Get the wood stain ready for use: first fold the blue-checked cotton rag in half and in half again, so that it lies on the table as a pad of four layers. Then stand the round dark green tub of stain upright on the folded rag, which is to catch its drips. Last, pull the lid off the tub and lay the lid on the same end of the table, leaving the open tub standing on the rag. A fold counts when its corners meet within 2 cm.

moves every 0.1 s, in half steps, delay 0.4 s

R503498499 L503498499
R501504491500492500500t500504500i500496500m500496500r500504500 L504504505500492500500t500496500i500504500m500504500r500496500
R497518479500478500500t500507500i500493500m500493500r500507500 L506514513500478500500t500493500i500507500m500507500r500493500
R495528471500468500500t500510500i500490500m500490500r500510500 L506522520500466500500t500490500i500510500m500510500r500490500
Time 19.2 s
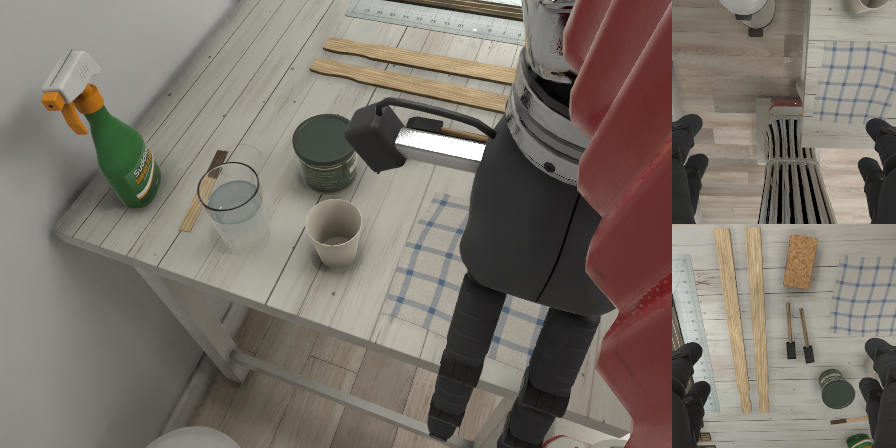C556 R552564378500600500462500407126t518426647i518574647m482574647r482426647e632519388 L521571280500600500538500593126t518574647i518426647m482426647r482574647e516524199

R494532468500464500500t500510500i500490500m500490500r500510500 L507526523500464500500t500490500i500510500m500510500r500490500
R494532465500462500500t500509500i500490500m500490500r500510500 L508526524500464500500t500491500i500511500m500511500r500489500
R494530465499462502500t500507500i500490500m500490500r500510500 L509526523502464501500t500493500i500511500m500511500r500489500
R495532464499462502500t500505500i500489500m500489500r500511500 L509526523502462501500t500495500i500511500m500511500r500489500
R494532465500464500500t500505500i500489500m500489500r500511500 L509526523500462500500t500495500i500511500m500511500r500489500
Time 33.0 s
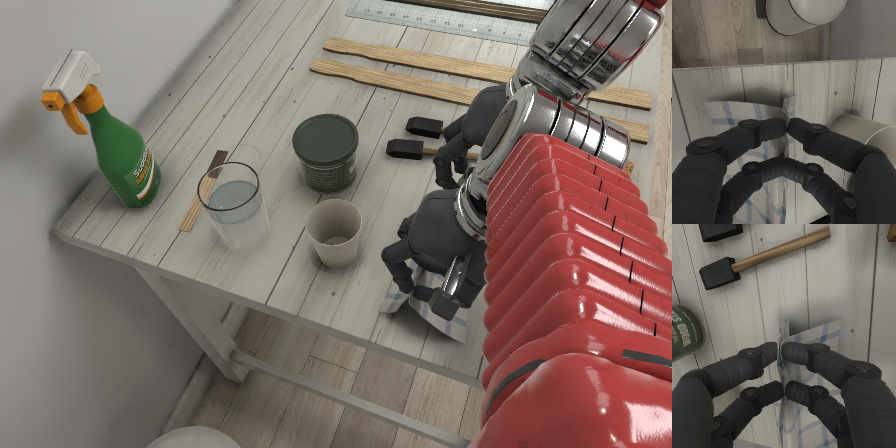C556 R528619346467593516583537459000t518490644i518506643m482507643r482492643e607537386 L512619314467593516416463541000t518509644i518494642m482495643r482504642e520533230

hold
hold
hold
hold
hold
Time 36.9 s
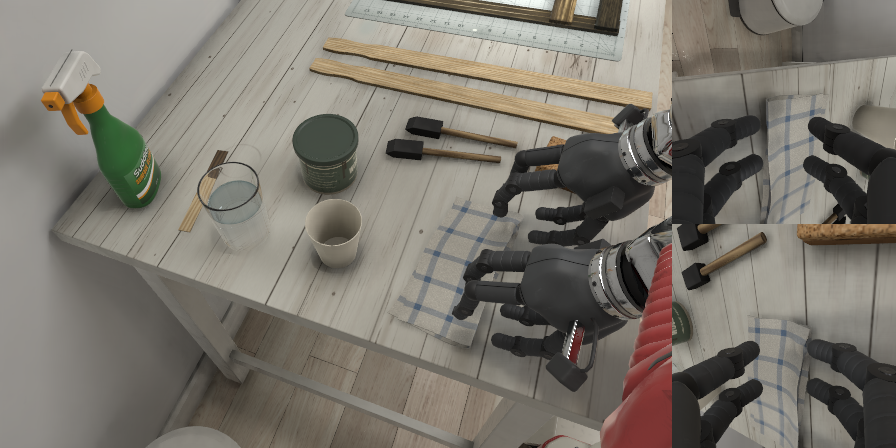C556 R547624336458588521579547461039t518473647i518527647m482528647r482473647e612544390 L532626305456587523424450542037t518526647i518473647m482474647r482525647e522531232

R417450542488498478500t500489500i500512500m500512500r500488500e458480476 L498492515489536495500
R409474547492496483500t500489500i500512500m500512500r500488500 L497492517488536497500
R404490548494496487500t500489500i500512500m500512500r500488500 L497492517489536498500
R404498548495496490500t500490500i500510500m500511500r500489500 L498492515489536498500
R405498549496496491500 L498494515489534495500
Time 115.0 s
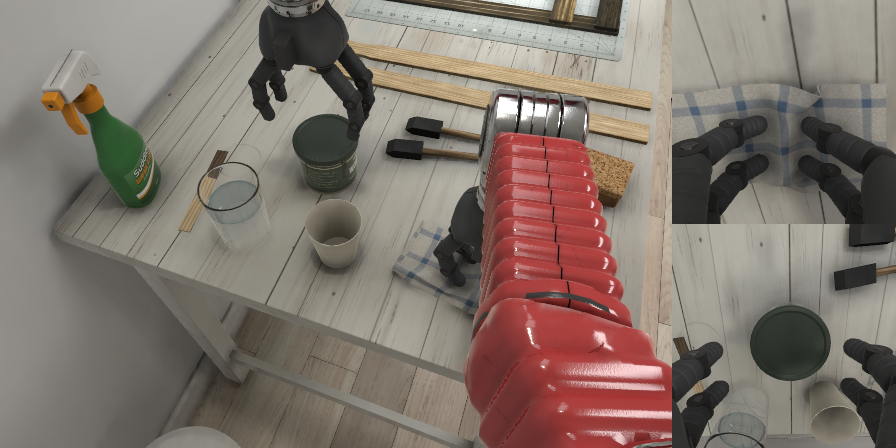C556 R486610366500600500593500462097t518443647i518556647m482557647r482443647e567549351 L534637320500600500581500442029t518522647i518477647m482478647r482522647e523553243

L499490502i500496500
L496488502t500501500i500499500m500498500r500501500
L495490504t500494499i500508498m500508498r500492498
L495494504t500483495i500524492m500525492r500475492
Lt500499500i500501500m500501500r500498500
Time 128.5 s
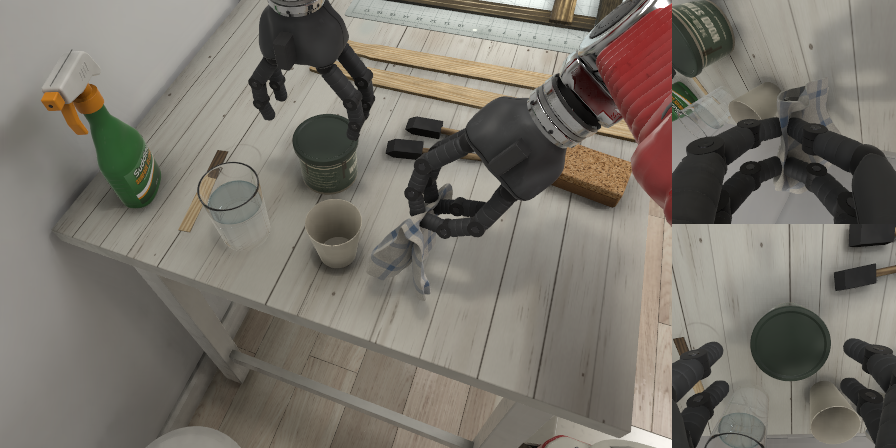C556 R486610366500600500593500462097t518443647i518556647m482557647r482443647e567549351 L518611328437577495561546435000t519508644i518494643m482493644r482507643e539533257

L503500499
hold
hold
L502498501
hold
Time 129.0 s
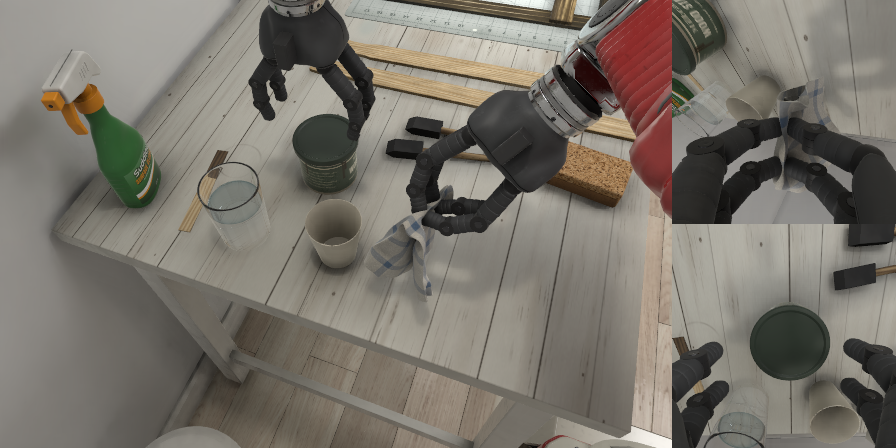C556 R486610366500600500593500462097t518443647i518556647m482557647r482443647e567549350 L518610328436576492561544434000t519508644i518494643m482493644r482507643e539534258

hold
hold
hold
hold
hold
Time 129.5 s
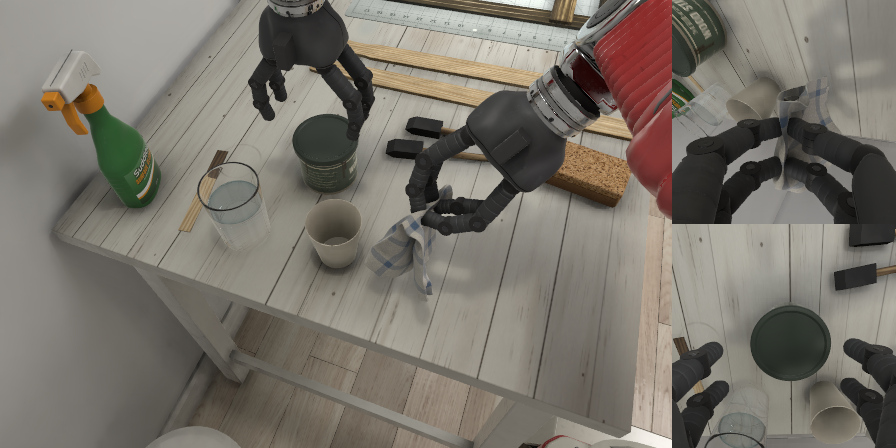C556 R486610367500600500593500462097t518443647i518556647m482557647r482443647e567549350 L518611328436576492561544434000t519508644i518494643m482493644r482507643e539534259

hold
hold
hold
L506512490513504501500
L513528480527508503500
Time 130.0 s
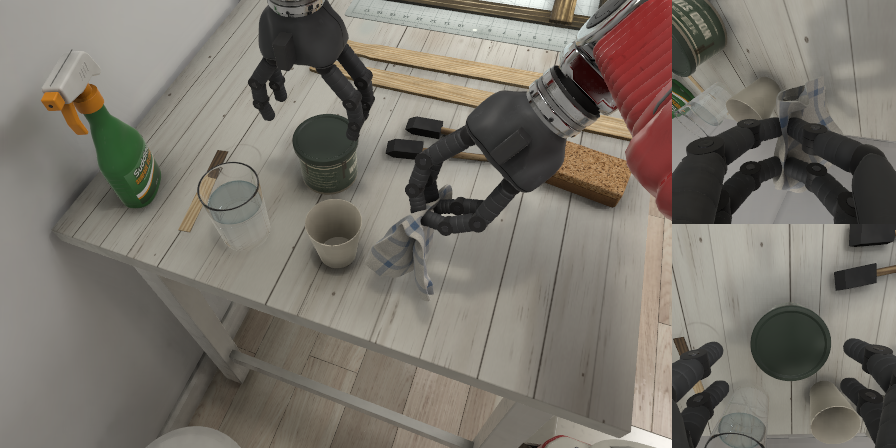C556 R486610366500600500593500462097t518443647i518556647m482557647r482443647e567549350 L518611328436576492561544434000t519508644i518494643m482493644r482507643e539534259

L515536472534508502500
L518536471537508502500
L522536469539506498500
L524536466538504496500
L529536462532502494500
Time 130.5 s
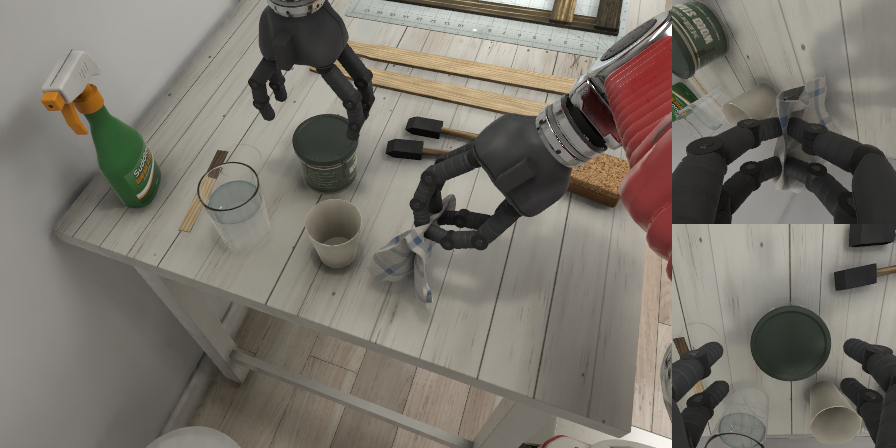C556 R486610366500600500593500462097t518443647i518556647m482557647r482443647e567549350 L520616325435575507557555440000t518508644i518494643m482493644r482507643e534533253

L533536462526502493500
L539534465518502495500
L542532467510500495500
L540530471508500495500
L534524476
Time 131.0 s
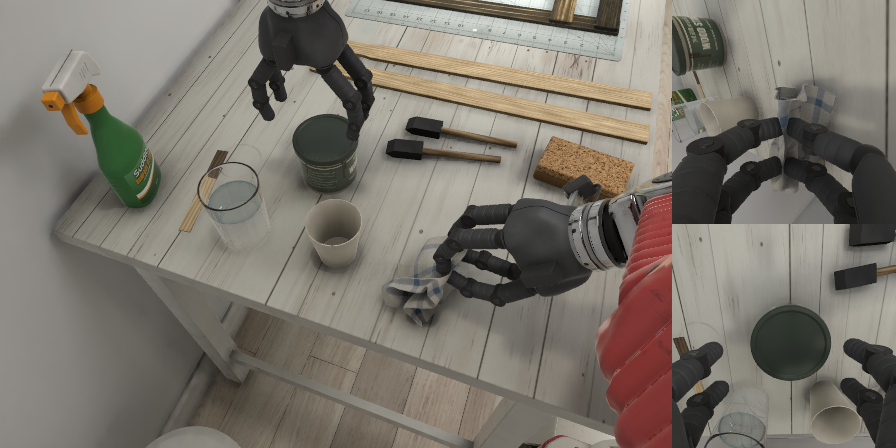C556 R486610367500600500593500462097t518443647i518556647m482557647r482443647e567549350 L527626317438571533558570458000t518508644i518493644m482493644r482507643e525537242

L521514485503500499500
hold
hold
hold
hold
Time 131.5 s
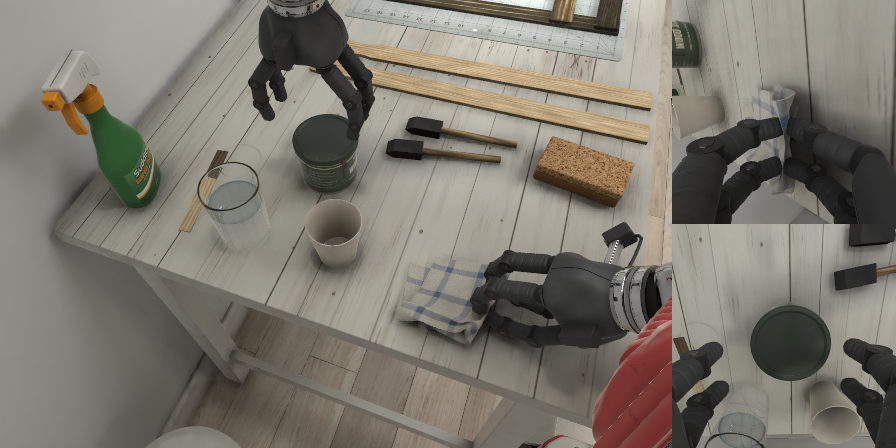C556 R486610366500600500593500462097t518443647i518556647m482557647r482443647e567549350 L536634310440571538560571462000t518508644i518493644m482493644r482507643e524543242

hold
L501496498
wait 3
L490486508486498496500
L481476519472498492500
L478472527467498489500
L480476525465498488500
L478478524464498489500
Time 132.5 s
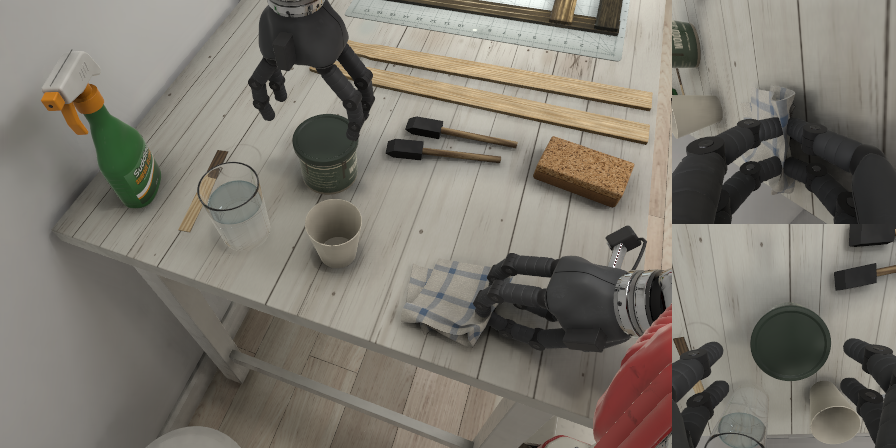C556 R486610366500600500593500462097t518443647i518556647m482557647r482443647e567549350 L536634310440571537560570461000t518508644i518493644m482493644r482507643e524541242

L478480527464498489500
L478484527465500488500
L478486527466502486500
L476488527466506486500r500463473
L478490527472506485500
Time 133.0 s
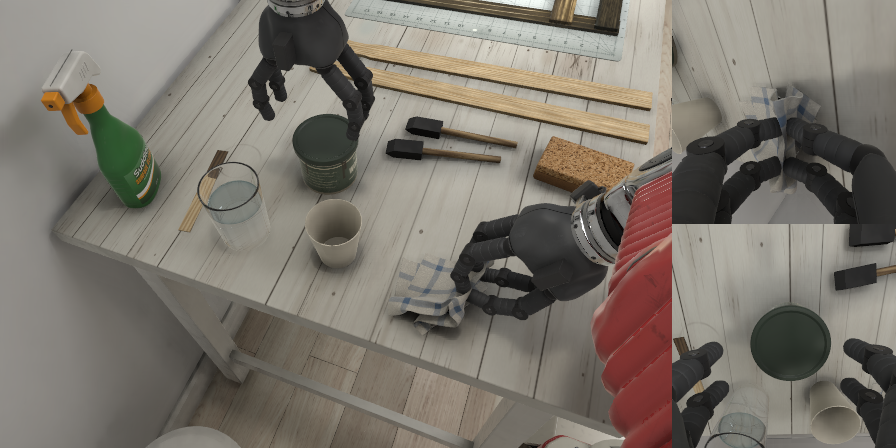C556 R486610366500600500593500462097t518443647i518556647m482557647r482443647e567549350 L529628316448585510567548444000t518508644i518494643m482493644r482507643e529536248

L488492516483504489500
L496496502
hold
hold
hold
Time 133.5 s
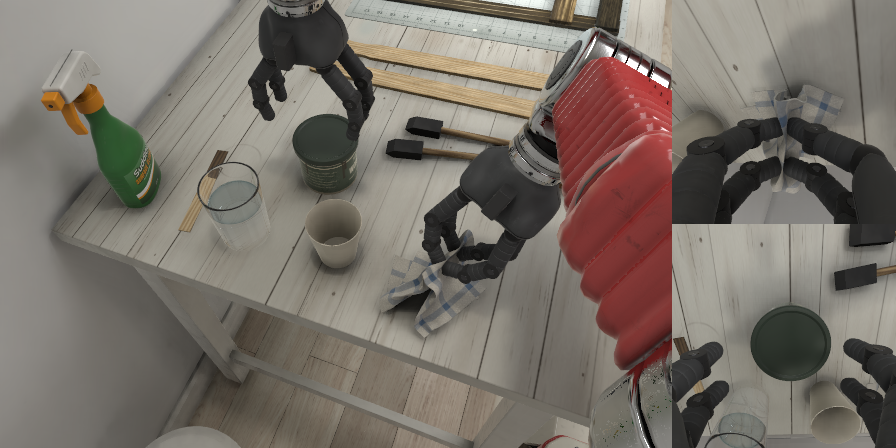C556 R486610367500600500593500462097t518443647i518556647m482557647r482443647e567549351 L523626323460591486570520432000t519508644i518494643m482493644r482507643e534542256

L493504500502500489500
L484512499505498477500
L481516497506496471500
L486518496509496470500
L492518495511494471500
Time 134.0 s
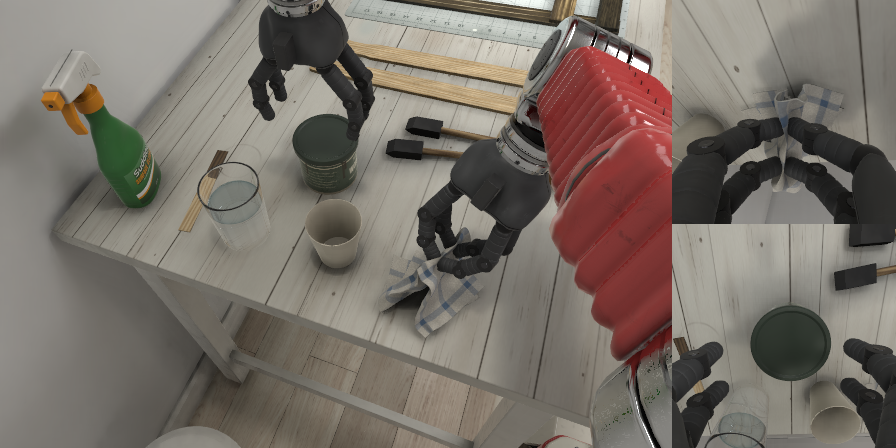C556 R486610367500600500593500462097t518443647i518556647m482557647r482443647e567549350 L523626323461591486570519431000t519508644i518494643m482493644r482507643e533543255

L494518494512494474500
L497518493513494475500
L497518493514492478500
L499508494511496486500
hold
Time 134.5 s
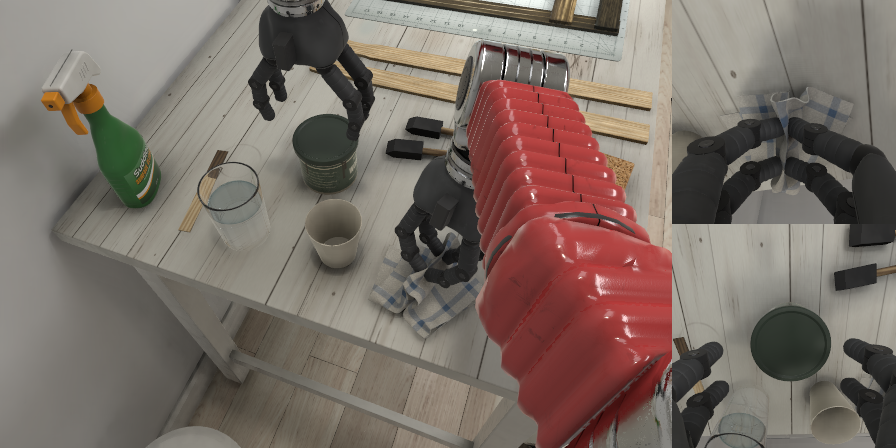C556 R486610366500600500593500462097t518443647i518556647m482557647r482443647e567549351 L520631322487599492576505435000t519508644i518494643m482493644r482507643e526551247

hold
hold
L503498499m500537473r500463473
Lt500480489i500527483m500528483r500472483
Lt500496498i500506497m500507497r500493497
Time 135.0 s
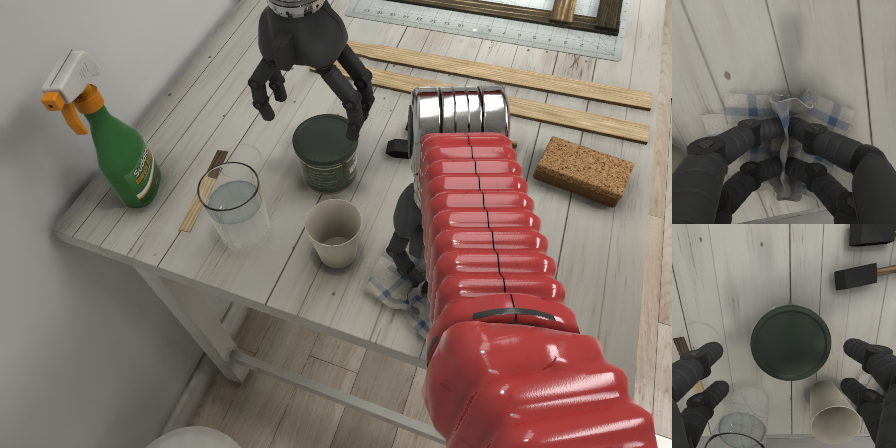C556 R486610366500600500593500462097t518443647i518556647m482557647r482443647e567549351 L519635321500600500578500438000t519508644i518494643m482493644r482507643e522554242

Lt500508502i500490503m500491503r500509503
Lt500510502i500487503m500489503r500512503
Lt500511503i500486504m500487503r500513503
Lt500505501i500493502m500493501r500507501
Lt500501500i500498500m500498500r500501500
Lt500500499i500499500m500499500r500501500
Lt500504500i500496500m500496500r500504500
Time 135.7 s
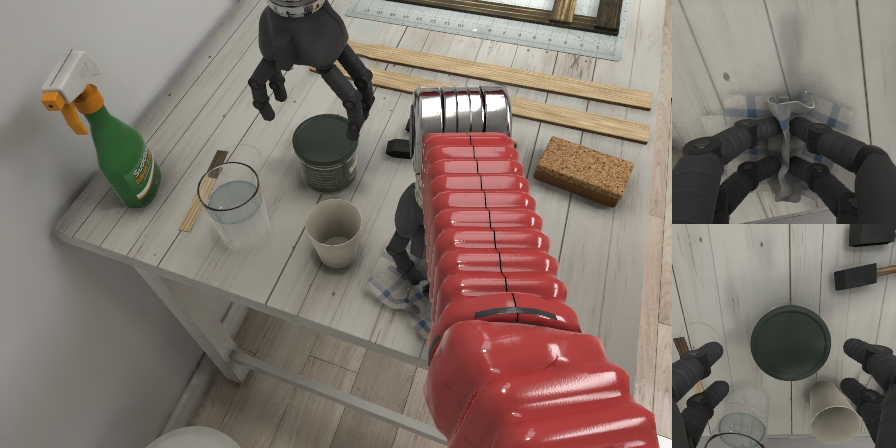C556 R486610366500600500593500462097t518443647i518556647m482557647r482443647e567549350 L520635321500600500578500438015t519516646i518485646m482485646r482515646e522554242

L500496500i500496500
hold
hold
L503496499
Lt500501500i500499500m500499500r500501500
L498496496500502500500t500505500i500495500m500495500r500504500
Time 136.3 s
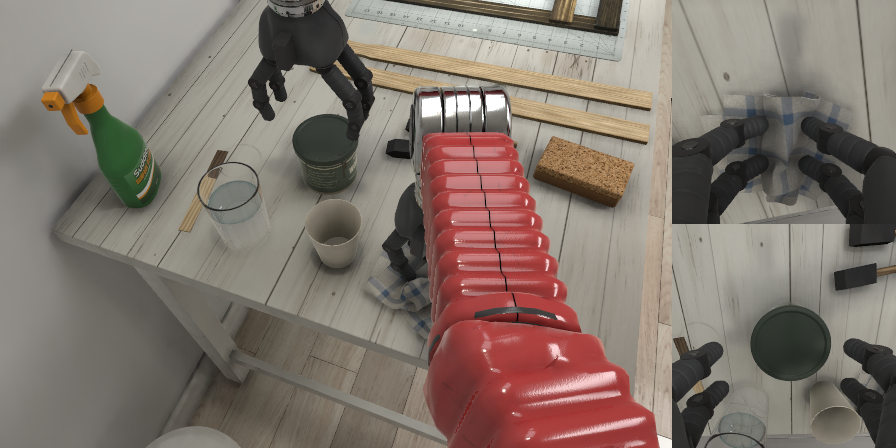C556 R486610366500600500593500462097t518443647i518556647m482557647r482443647e567549351 L519635321500600500578500438028t519522647i518478647m482478647r482522647e522554242

L494498491500508500500t500506500i500494500m500494500r500506500
L491502487500512500500
L490506486500512500500
L492508490
L499508494
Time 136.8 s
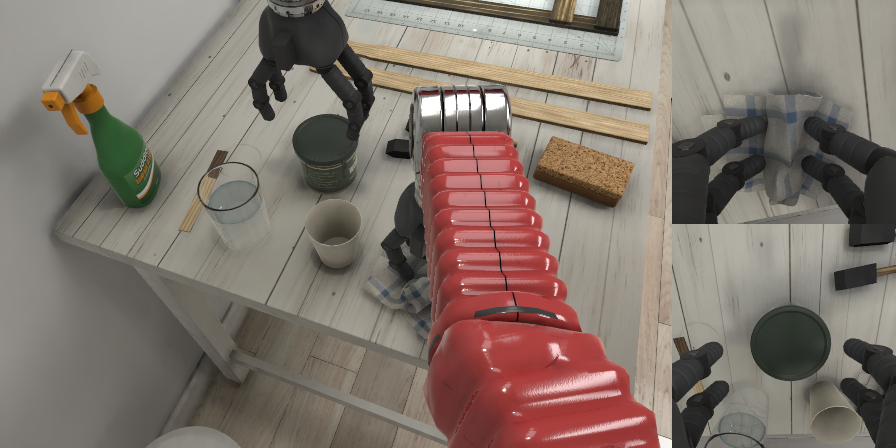C556 R486610367500600500593500462097t518443647i518556647m482557647r482443647e567549351 L519634321500600500578500437034t519525647i518475647m482475647r482525647e522554241

L503508499
L503504499
L503504499500502500500
Lt500502500i500498500m500499500r500501500
L507504500500498500500t500504500i500496500m500496500r500503500
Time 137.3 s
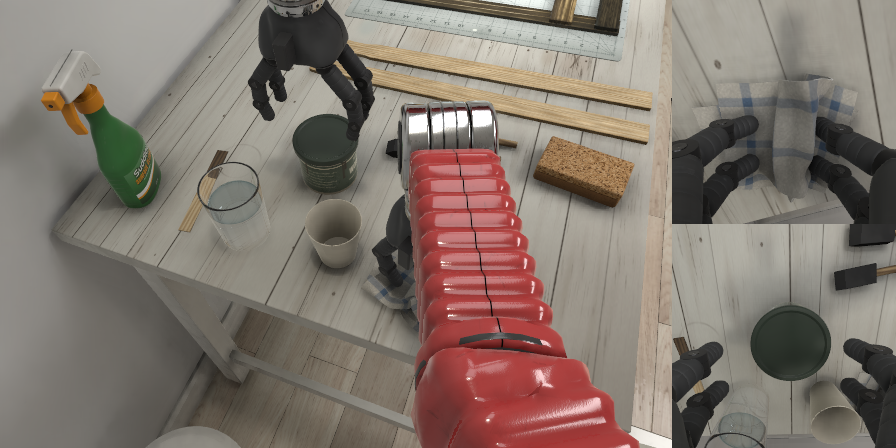C556 R486610367500600500593500462097t518443647i518556647m482557647r482443647e567549351 L517637319500600500573500432041t519529647i518471647m482471647r482529647e521556239

L512504500500494500500t500502500i500497500m500497500r500502500
L513504501500492500500t500505500i500494500m500494500r500506501
L515504502500492500500t500503500i500496500m500496500
L515504502498492499500t500507500i500493500m500493500r500509501
L515504502498492499500t500504500i500495500m500496500r500507501
